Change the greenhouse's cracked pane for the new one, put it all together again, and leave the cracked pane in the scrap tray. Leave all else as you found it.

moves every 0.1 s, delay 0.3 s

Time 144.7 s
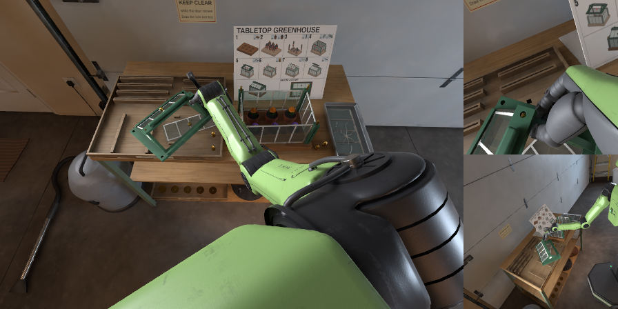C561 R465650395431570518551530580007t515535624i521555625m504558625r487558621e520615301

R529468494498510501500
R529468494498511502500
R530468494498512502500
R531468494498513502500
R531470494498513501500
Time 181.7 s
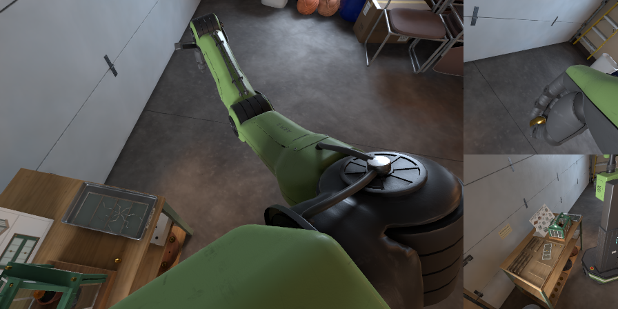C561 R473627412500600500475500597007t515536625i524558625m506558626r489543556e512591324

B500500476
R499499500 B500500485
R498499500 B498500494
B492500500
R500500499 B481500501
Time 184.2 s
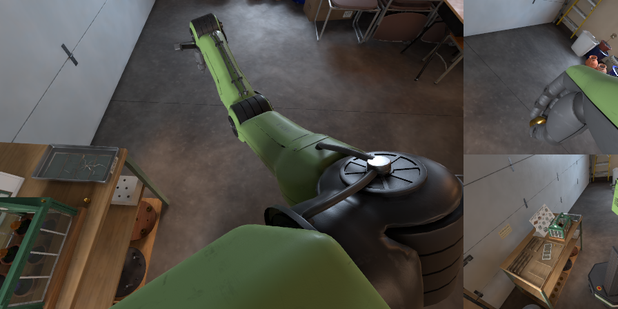C561 R473627412500600500475500597007t515536625i524558625m506558626r489543556e512591323

R499500501 B500500560
B500500566
R499499499500500500500 B500500572
B500500576
B500500579
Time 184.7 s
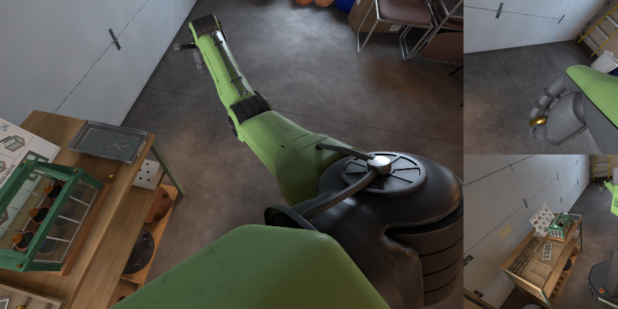C561 R472627412500600500475500597007t515536625i524558625m506558626r489543556e514591324

B500500581
B500500584
B500500584
B500500582
B500500579
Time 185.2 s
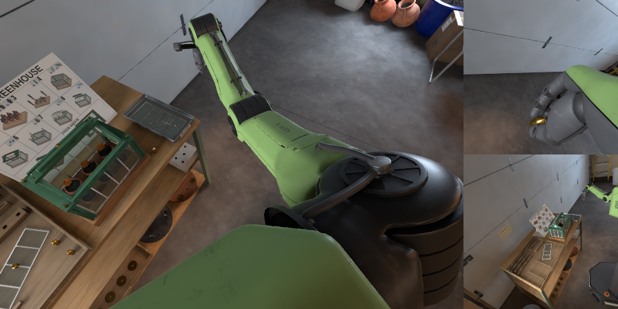C561 R472627412500600500475500597007t515536625i524558625m506558626r489543556e512591324

B500500576
B501500571
B501500565
B500500559
R500500500 B500500552
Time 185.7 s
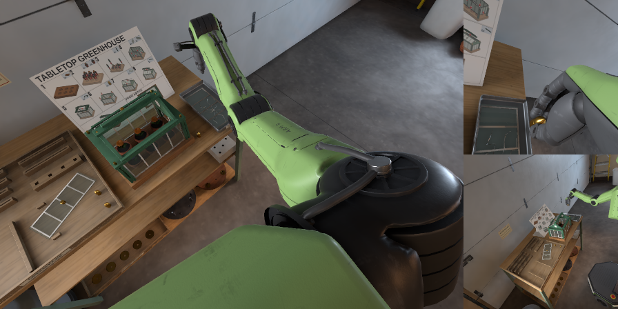C561 R472626412500600500475500597007t515536625i524558625m506558626r489543556e512591324

B500500544
B500500535
R501500500 B500500525
B500500516
R502500500
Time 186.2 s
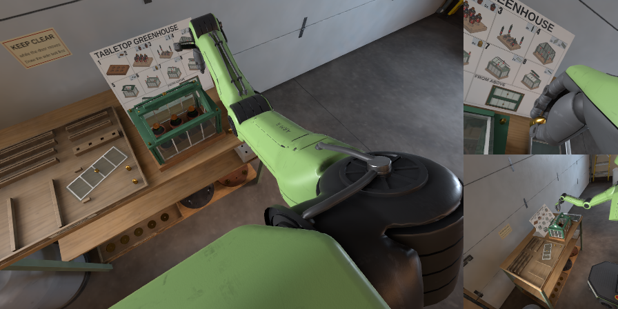C561 R472627412500600500475500597007t515536625i524558625m506558626r489543556e512591324

hold
hold
hold
hold
R500509500
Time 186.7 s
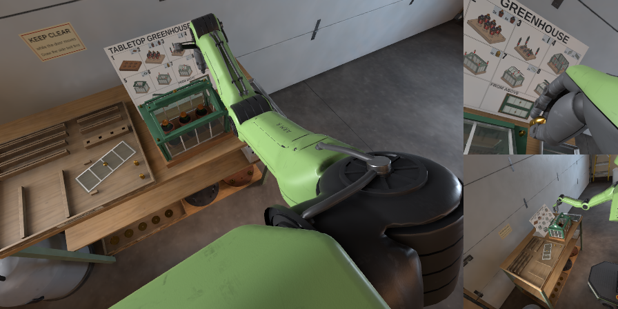C561 R473627412500600500475500597007t515536625i524558625m506558626r489543556e512591324

R501517500
R501514500
R500504500500500500500
hold
hold
hold
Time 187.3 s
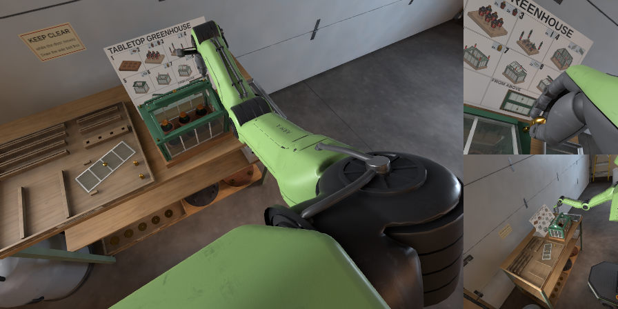C561 R473632412500600500475500597007t515536625i524558625m506558626r489543556e512592323

hold
R499500500
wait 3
R500504500
R500509500
R499510500
R499508500
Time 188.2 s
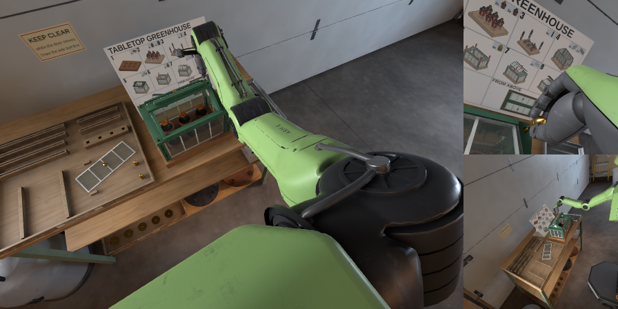C561 R473632412500600500475500597007t515536625i524558625m506558626r489543556e512592323

R500507500
R500506500
R500504500t500509497i499496498m500492496
hold
hold
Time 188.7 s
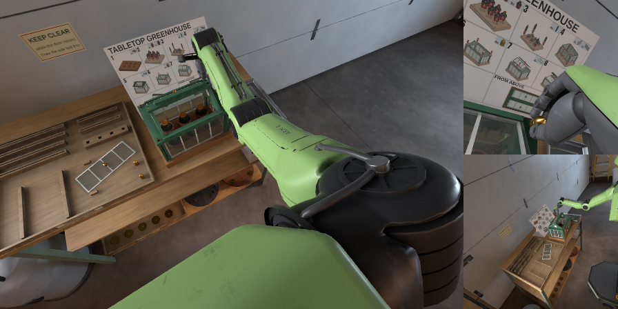C561 R473636412500600500475500597007t515536625i524558625m506558626r489543556e512592323

hold
R500505500500499500500
R500509499
R500507499
hold
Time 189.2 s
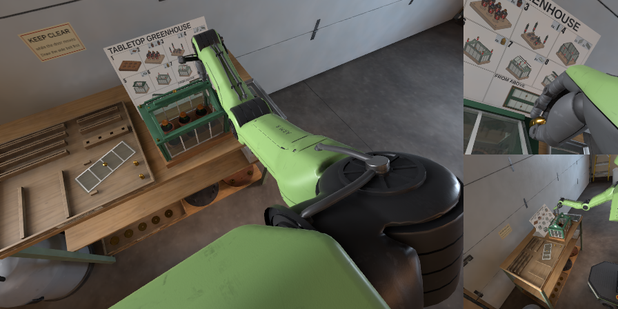C561 R473638412500600500475500597008t515535625i524557624m506558626r489543556e512593323

R500504500
hold
Ri499498500m500494498
Rt500508498m500496499
R500502499t500503500i500499500m500499500
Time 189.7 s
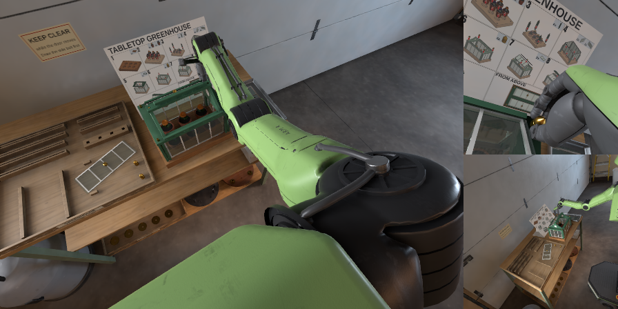C561 R473639413500600500474499597007t515535625i524557625m506557625r489543556e512593323

R500500499t500499500i500500499m500501500
R500500500t500498500i500502500m500502500
R500497500t500497499i500503499m500503499
R500481500500500500500t500496500i500504500m500504500
R502466498500501500500t500496500i500506501m500506500r500498504
R510463491500504500500i500504501m500504500r501497506
R520471481500506500500r501497507
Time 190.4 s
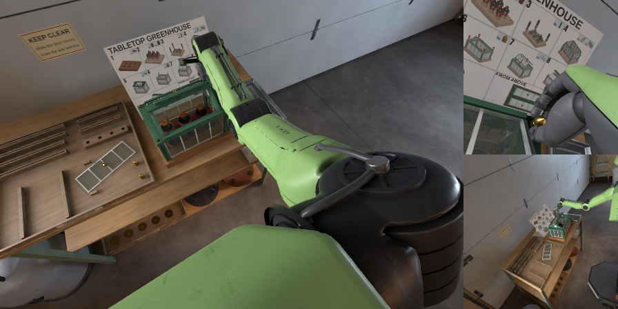C561 R473638412500600500474500597013t515532624i524560624m506560625r489543556e512593323

R529483472500508500500r500499506
R536492466499510500500
R539499463499512500500
R540505462499512500500
R539516463499512499500i500501500r500500501
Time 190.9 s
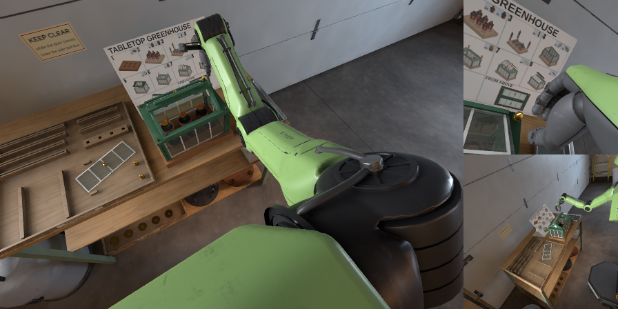C561 R482623403500600501484499599021t515529625i524564625m507565625r490540564e522602317

R536526467499511499500
R529538473499507500500
R520548481499503500500
R512554488499499500500
R506556494500496500500
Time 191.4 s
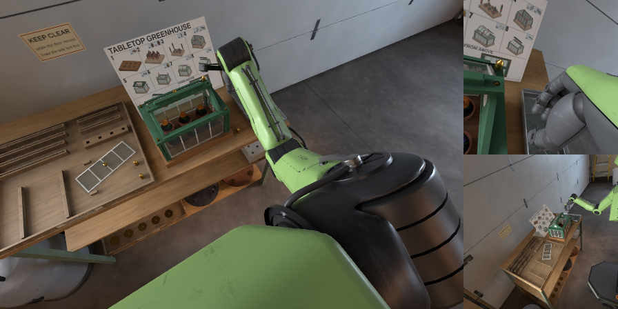C561 R502630385500600501504499600021t515528625i524565625m507565625r490540566e541615304

R502556498500495500500
R501555499500494500500
R500548499500495500500
R500538499500496500500
R500520500
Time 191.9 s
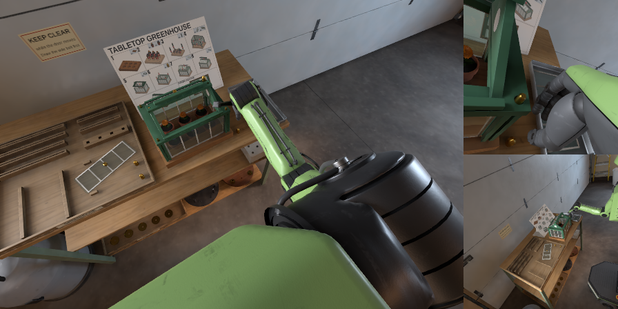C561 R507659381500600500500500600021t515528625i524565625m507565625r490540566e546620293

R500506500501499500500
hold
hold
R500507500500499500500
R500515500
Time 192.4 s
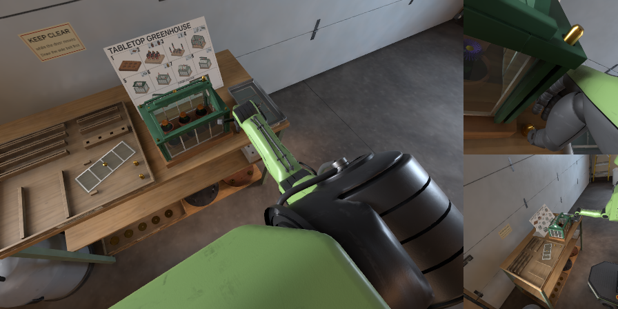C561 R507672380500600500495500600021t515528625i524565625m507565625r490540566e545621291

R499518500500498500500
R499515500
R500509499500499500500
hold
hold
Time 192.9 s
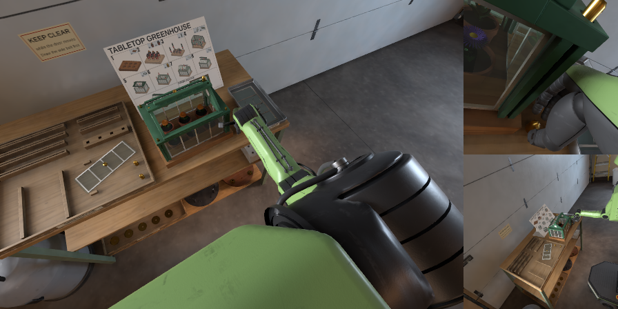C561 R507678380500600500493500600021t515528625i524565625m507565625r490540566e543622291

hold
Rt500505499i500497500m500496500
Rt500506499i500496500
Rt500505500i500496500m500496500
Rt500503500i500496500m500495500
Rt500503500i500496500
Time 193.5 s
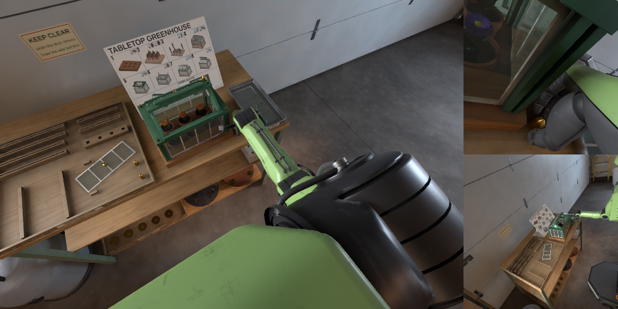C561 R507680380500600500492500600018t515531624i524564625m507563625r490540566e543622291

Rt500499500i500496500m500501500
Ri500496500m500501500
R500501500i500495500
R500498500t500504499i499499499m500497499
R500484500500502500500t500507499i499499499m500496499r500501498
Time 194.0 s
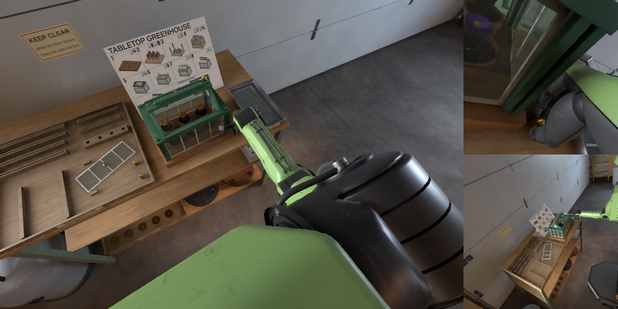C561 R507679380500600500492500600011t515533625i524558625m507560625r490540566e543622291

R500469500500503500500t500506499i499501499r500500497
R500457500500504500500i500499500
R499451500500505500500t500506498i499498499m499496498r500500497
R499448500500506500500t500507498i499497499r500500497
R498448500500506500500i499497499m499495498
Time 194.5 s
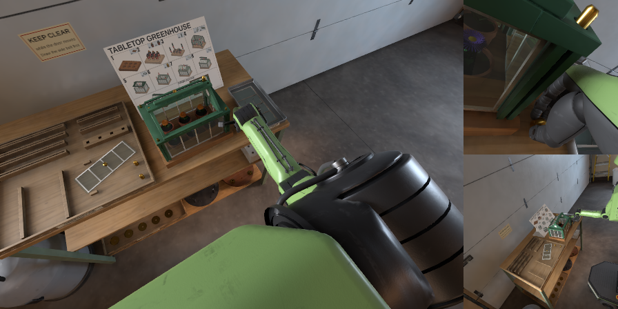C561 R507671380500600500495500600009t515534625i524557625m507560626r490540564e545621291

R496449499499504500500t500508497i500497499r500501497
R492450498t500509497m500495498
R485455496500498500500i500496499r500501497
R478462493500494500500m500494498r500501497
R476479492499491500500t499507498i499497499m500495498
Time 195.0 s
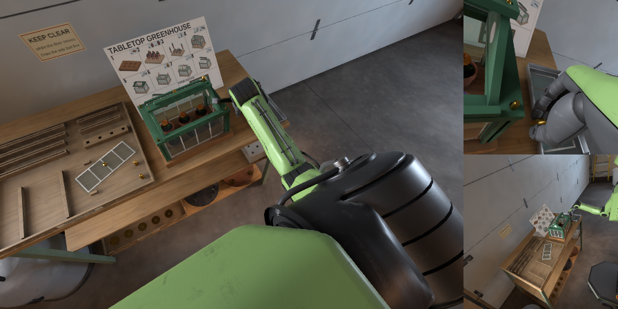C561 R506644380500600500504500600008t515535624i523556625m506559625r490541560e545618298

R479495493499491500500t499505498i499499499r500501499
R487502496500494500500t499505499i499499500
Rm500496498
Rr500500501
hold
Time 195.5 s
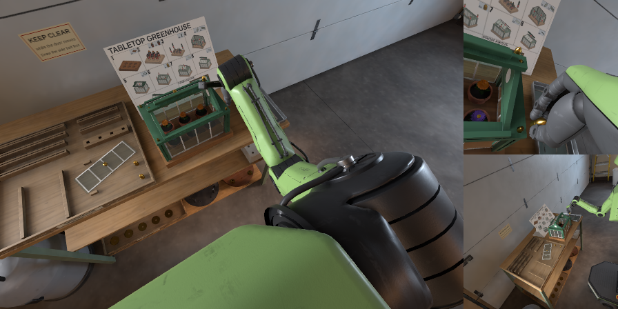C561 R496631376500600500493500600008t515535624i523556624m506559625r490542556e537618300

hold
hold
R498505499500499500500
R497509498500498500500
R498510498
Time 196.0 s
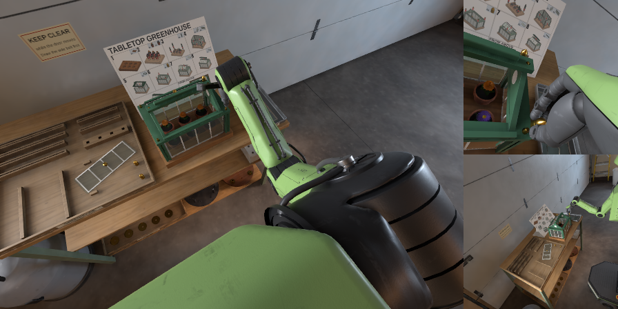C561 R495631376500600500492500600008t515534624i523556625m506559625r490542557e537618299

R499508499500499500500
R500507500
R500507500
hold
hold
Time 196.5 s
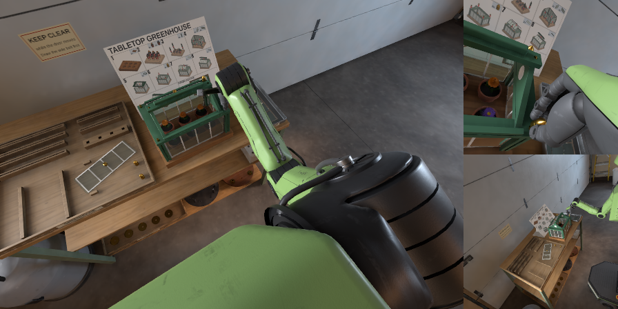C561 R495636376500600500489500599008t515534624i523556625m506559625r490542557e537619297

R500500500
hold
R500501500
R500505500500499500500
R500509500t499506498
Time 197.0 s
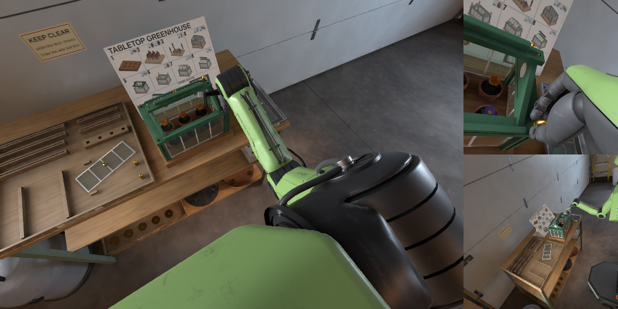C561 R495637376500600500489500599008t515534624i523556625m506559625r490542557e537619297

hold
R500504500t499508497
R500503500i500498499m500495499r500500499
Rt499509497m500495498
Rt500507498m500496498
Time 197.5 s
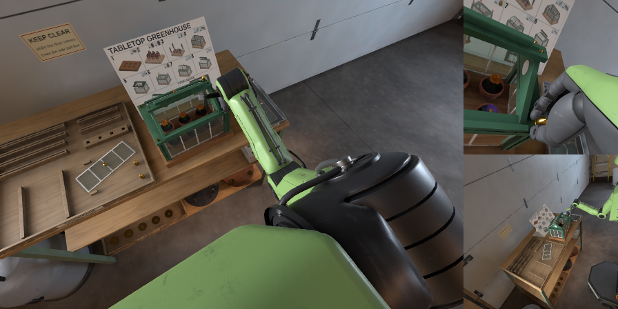C561 R494639376500600501489499599008t514535624i523556625m506559625r490542557e537620296

R500500500t500502499i500499500m500499499
R500499500t500499500i500501500m500501500r500500501
R500499500t500498500i500502500m500502500
R500496500t500497500i500504500m500504500
R500484500500501500500t500496500i500505500m500504500
R501471498500502500500m500503500
R507468488500504500500i500505500r500499503
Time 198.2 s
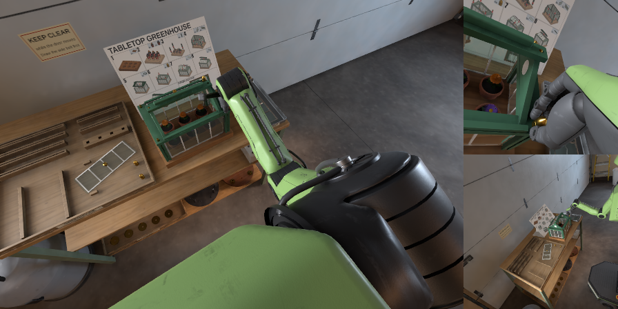C561 R495639376500600500489500599010t514533624i524557625m506560625r490542557e537619296

R513472477500505500500r500499505
R516485474499505500500r500499505
R514496478499504500500r500499505
R507501488r500499504
R502501496
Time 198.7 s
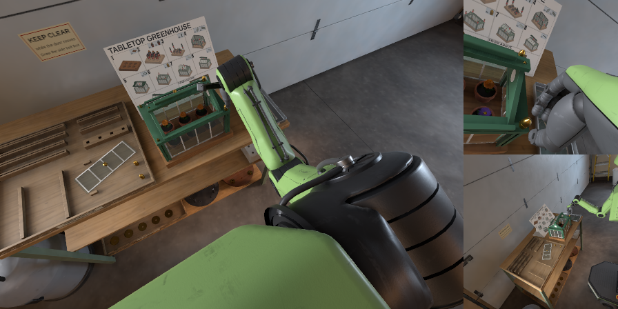C561 R498626370500600501495499600020t514529624i524564625m506564625r490541561e541619297

hold
hold
B500500502
B500500510
B500500525
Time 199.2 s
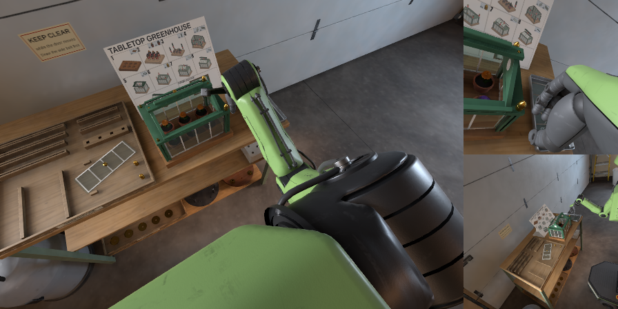C561 R501626365500600500498500600020t514529624i524564625m506564625r490540566e543619295

R498500501 B500500541
B500500555
B500500565
R499500499 B500500569
B500500566
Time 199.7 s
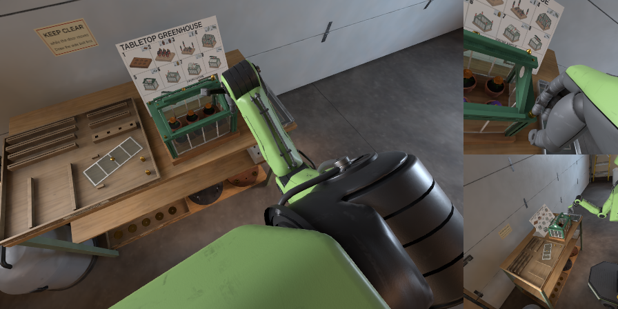C561 R501626365500600500497500600020t514529624i524564625m506564625r490540566e542619296

B500500560
B500500549
R501500500 B500500533
B500500516
R502500500
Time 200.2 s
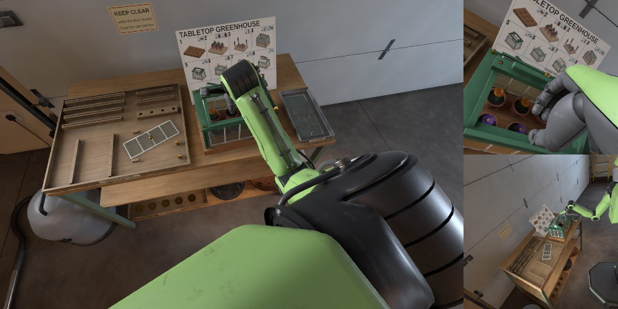C561 R501626365500600500497500600020t514529624i524564625m506564625r490540566e541619296

hold
hold
hold
R490491501500496500500
R479485501500491500500
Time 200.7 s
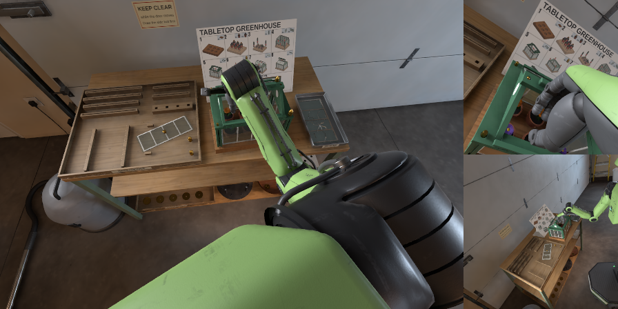C561 R501626365500600500498500600020t514529624i524564625m506564625r490540566e543619296

R468490502500486500500
R461501503500483500500
R456510503500482500500
R455515503500482500500
R454521502500483501500
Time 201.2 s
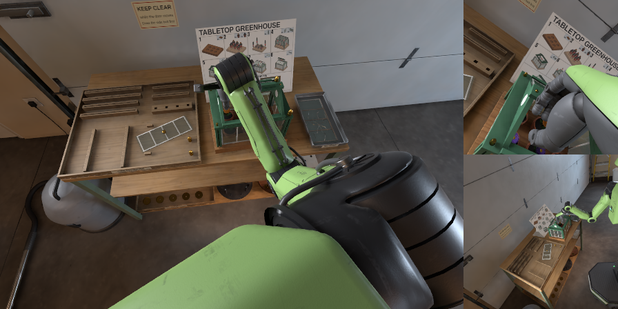C561 R491622366500600500483500598020t514529624i524564625m506564625r490540566e531619297

R454526502501484501500
R458534502501486501500
R465540502500489500500
R474546501500492500500
R481550500501495501500
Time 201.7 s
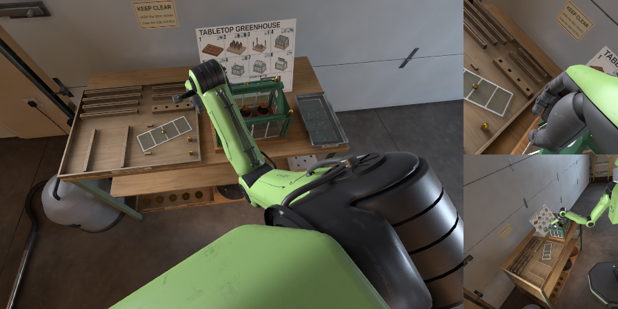C561 R468633368500600500453500588020t514529624i524564625m506564625r490540566e515619293

R489553499
R495552500500499500500
R498545500500500500500
R500535500
R501520499
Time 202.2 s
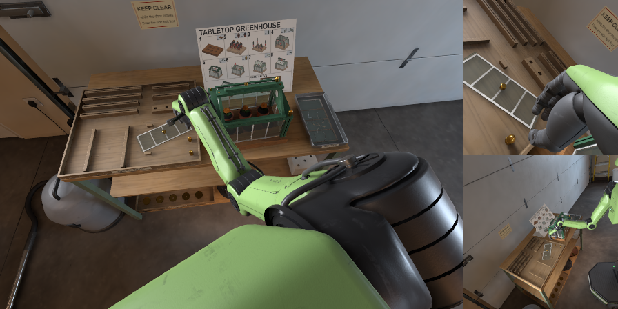C561 R457655368500600500443500582020t514529624i524564625m506564625r490540566e512619289

hold
hold
hold
hold
hold
